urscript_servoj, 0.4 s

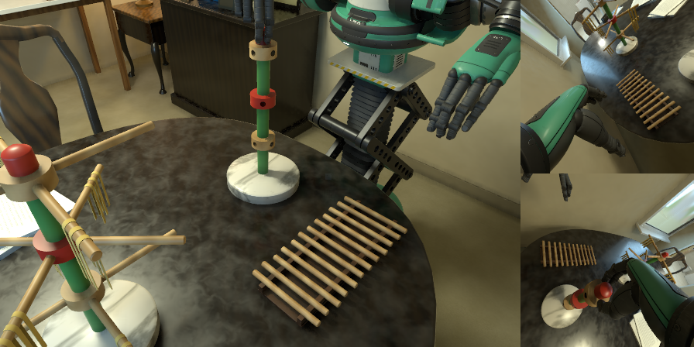R joints 117 20 -83 82 99 -69 11, 526 72 384, 1 -2 -100, 58 82 -1, 34, tips 14 22 124, 24 71 126, 6 71 125, -10 39 60, -21 40 55. L joints 64 113 -44 119 100 -60 13, 411 444 314, 0 0 -100, -100 0 0, 96, tips 15 12 123, 21 -106 124, 4 -106 125, -13 -107 122, -28 -104 102. Torso joints 230. Base. Camera 1019 674 627, -50 -61 -61, -78 63 0
servoj([2.0379, 0.3480, -1.4525, 1.4329, 1.7224, -1.2093, 0.1859]) # right
rq_move(165) # right
set_thumb([0.014, 0.022, 0.124]) # right
set_index([0.024, 0.071, 0.126]) # right
set_middle([0.006, 0.071, 0.125]) # right
set_ring([-0.010, 0.039, 0.060]) # right
set_little([-0.021, 0.040, 0.055]) # right
servoj([1.1118, 1.9806, -0.7597, 2.0717, 1.7510, -1.0429, 0.2347]) # left
rq_move(0) # left
set_thumb([0.015, 0.012, 0.123]) # left
set_index([0.021, -0.106, 0.124]) # left
set_middle([0.004, -0.106, 0.125]) # left
set_ring([-0.013, -0.107, 0.122]) # left
set_little([-0.028, -0.104, 0.102]) # left
set_torso([0.230])
set_base([0.000, 0.000, 0.0000])

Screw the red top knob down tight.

servoj([1.9198, 0.1649, -1.2911, 1.0005, 2.0541, -1.4967, -0.7955]) # right
rq_move(189) # right
set_thumb([0.015, 0.027, 0.124]) # right
set_index([0.024, 0.066, 0.125]) # right
set_middle([0.006, 0.067, 0.125]) # right
set_ring([-0.010, 0.040, 0.065]) # right
set_little([-0.021, 0.039, 0.059]) # right
servoj([1.1142, 1.9836, -0.7593, 2.0733, 1.7538, -1.0439, 0.2334]) # left
set_base([0.000, 0.000, 0.0001])
